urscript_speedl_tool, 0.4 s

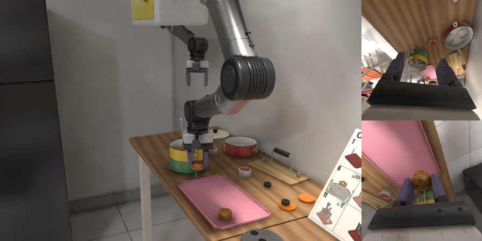R 51 438 1042, -1 100 0, -100 -1 -9, 39. L 73 259 1533, -3 99 -14, 98 0 -22, 70. Base. Camera 562, 0 27 96, 100 1 0

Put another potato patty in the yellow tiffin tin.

speedl(in_tool([-0.149, 0.026, -0.170, 0.02, -0.01, 0.61]), a=5) # right
rq_move(157) # right
speedl(in_tool([0.000, 0.000, 0.000, 0.00, 0.00, 0.00]), a=5) # left
rq_move(66) # left
set_base([0.000, 0.000, 0.000])
